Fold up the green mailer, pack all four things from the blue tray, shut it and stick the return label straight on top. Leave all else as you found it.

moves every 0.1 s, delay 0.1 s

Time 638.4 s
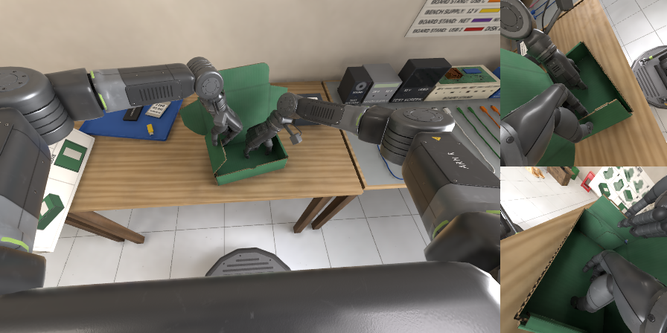C559 R508654354500600500402500478038t515510625i515582625m506544573r490541565l479539558e581579313 L480629348458590487415456470012t515478624i516446625m506455565r490458558l478459552e414557309 E497558

Lt500519500i499478501r500501506l500501504
Lt500515500m500502504
Lt500509499m500501505r500500504l500500502
L499499500500500498500m500500505
L492494499502501491500t500499500
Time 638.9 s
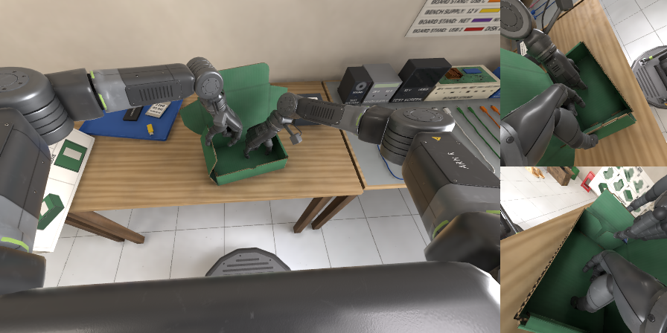C559 R508654354500600500402500478037t515510625i515582625m506544573r490541565l479539558e581578313 L479628348459590487415457470043t515499623i515424626m506457573r490460565l478460557e413557309 E497558

L485488497504501485500t500497501r500500501l500500501
L478484495506500481500t500495501l500500501
L476484493506500481500t500494501
L472484492507500482500t500494501
L470484491506500482500t500496500l501501501
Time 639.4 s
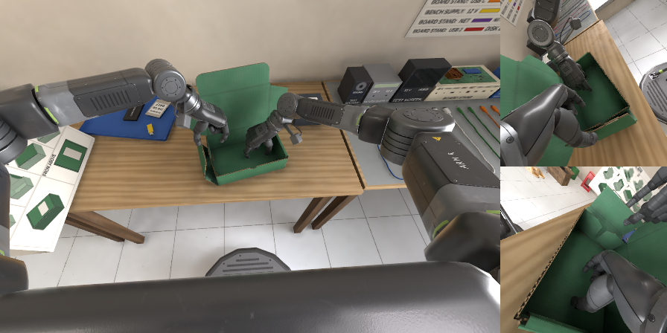C559 R508654354500600500402500478038t515510625i515581625m506544573r490541565l479539558e581579313 L471621346486599496406486468038t515493625i515424626m506456574r490460566l478460558e392560295 E497558

L464487490506500481500
L459492488506500481500t500497500e460507450
L453498486506501482500t500497500
L450503486505501482500t500496500
L452509486504501483500t500496500
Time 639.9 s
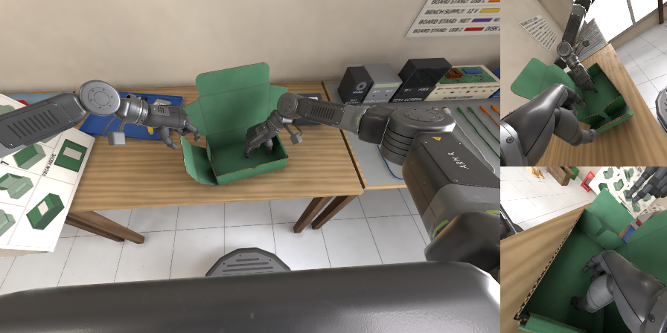C559 R508654354500600500402500478038t515510625i515581625m506544573r490541565l479539558e581578313 L451617340518598507407520469033t515488624i515424626m506456574r490460566l479461559e373564270 E497558

L460514488504501486500t500495500
L477522493503501492500
L492529499
L502533502500500499500
L502531502
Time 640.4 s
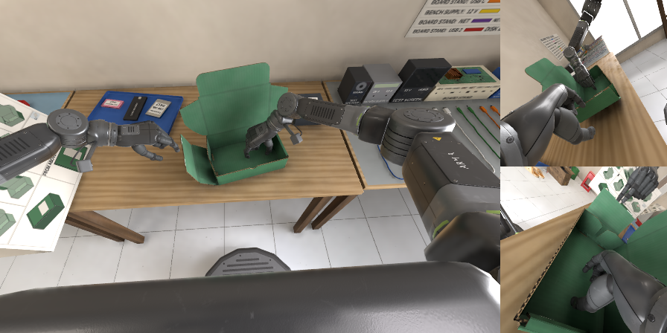C559 R508654354500600500402500478038t515510625i515581625m506544573r490541565l479539558e582579313 L441628336531594511410533471028t515483624i515424626m506456574r490460566l479461559e370570261 E497558

L502520501
hold
hold
L502499501
L509498503500500499500
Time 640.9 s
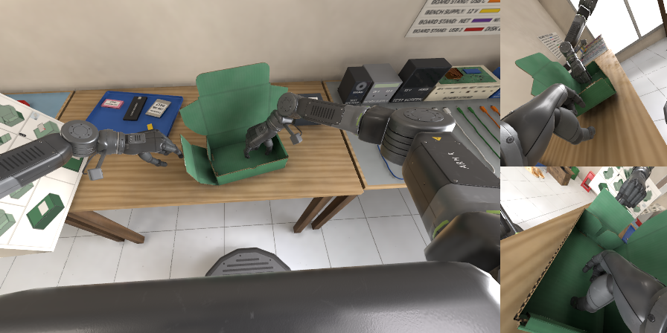C559 R508654354500600500402500478038t515510625i515581625m506544573r490541565l479539558e581579313 L441633336532594511411534471028t515483624i515424626m506456574r490460566l479461559e371573261 E497558

L516497505501500497500e503501506
L523494507501500496500
L525492508501500497500
L527493509501500497500
L528495510501500497500
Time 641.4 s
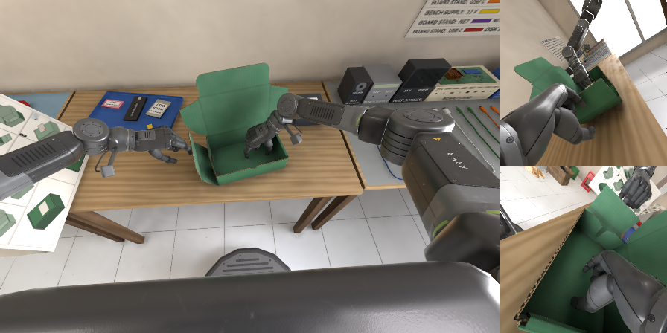C559 R508654354500600500402500478038t515510625i515581625m506544573r490541565l479539558e581579313 L451631339537592513412539471028t515483624i515424626m506456574r490460566l479461559e374575265 E497558

L529497510501500497500i499499500
L528500510501500497500
L527503509501500497500e511508515
L525505509501500497500i500499499e511508514
L522508508501500497500
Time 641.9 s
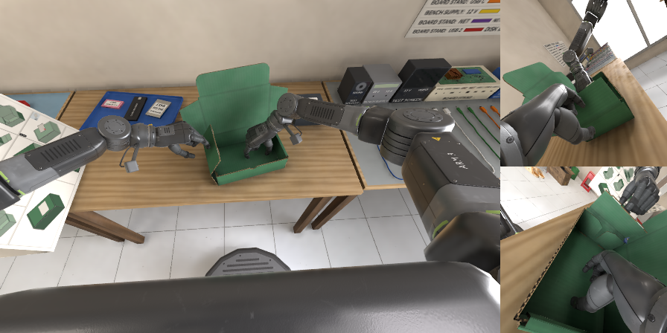C559 R508654354500600500402500478038t515510625i515581625m506544573r490541565l479539558e581579313 L465631343542590514415544472028t515483624i515424625m506456574r490460566l479461559e379579273 E497558

L518511507
L514514505
L512516504i500498501
L507512503
hold
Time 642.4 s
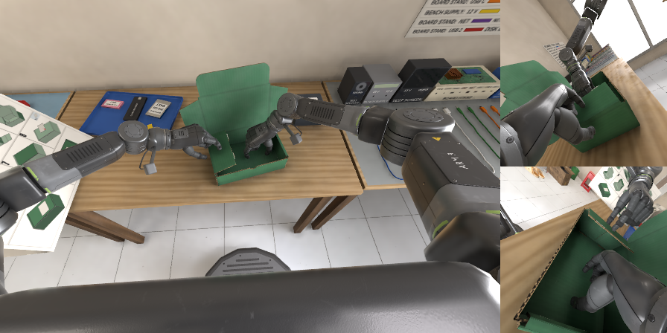C559 R508654354500600500402500478038t515510625i515581625m506544573r490541565l479539558e581579313 L471637345543589515416546472028t515483624i515423625m506456574r490460566l479461559e383584276 E497558

hold
hold
L503505502497500507500
L504509502495500513500i500501500
L505509503494500517500
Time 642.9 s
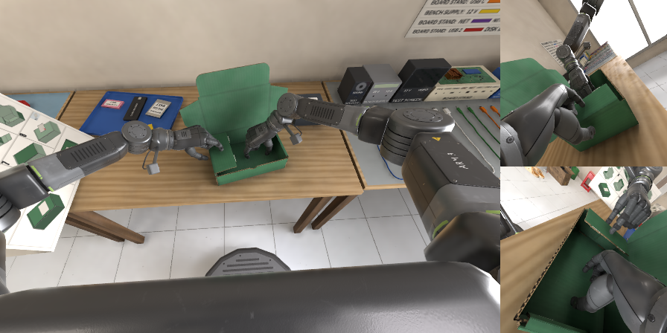C559 R508654354500600500402500478038t515510625i515581625m506544573r490541565l479539558e581579313 L471639346536592512412538471028t515483624i515423625m506456574r490460566l479461559e384581279 E497558

L505508502494500518500e509468528
L504508502494500518500e513466530
L503509503494500517500
L501507503496500512500
hold
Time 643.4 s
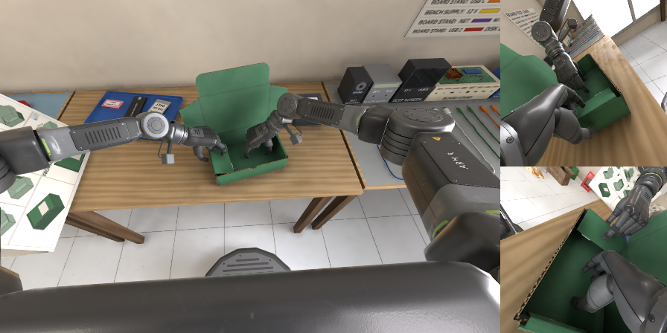C559 R508654354500600500402500478038t515510625i515582625m506544573r490541565l479539558e581579313 L472643346510599503406510469028t515483624i515424625m506456574r490460566l479461559e390567291 E497558

hold
hold
hold
L501502501499499503500t500495500
L502503501498499505500
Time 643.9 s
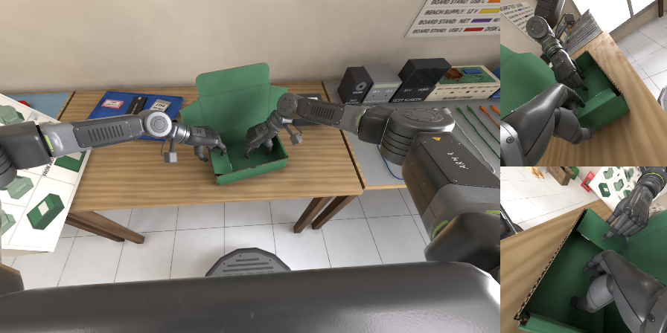C559 R508654354500600500402500478038t515510625i515581625m506544573r490541565l479539558e581579313 L472643346507600503405507468026t515481624i515423625m506456574r490460566l479461559e390566292 E497558

L503504501498499506500t500495500
L502504501498499506500t500496500
L501504501499499505500t500496500
L500504501499500503500t500496500
L500504500499500502500t500496500
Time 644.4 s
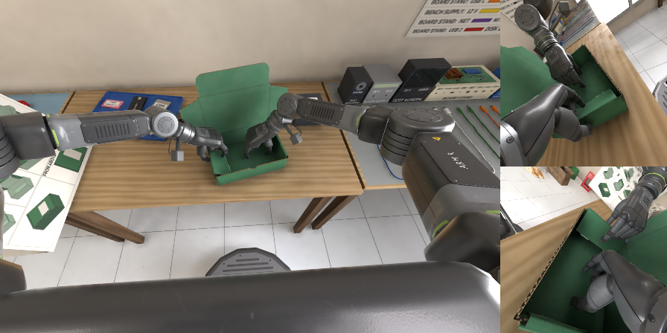C559 R508654354500600500402500478038t515510625i515581625m506544573r490541565l479539558e581579313 L472645346499600501406500467021t515476625i515423625m506456574r490460566l479461559e393564296 E497558

L499504500t500495499i501507500
L499503500499500502500t500495498i501508499m500500498r500500498l500500499
L499503500499500503500t500494499i500509499l500500498
L500503500498500505500t500494499i500508499m500500498r500500497
L500503500498500505500t501494499i501508499m500500498
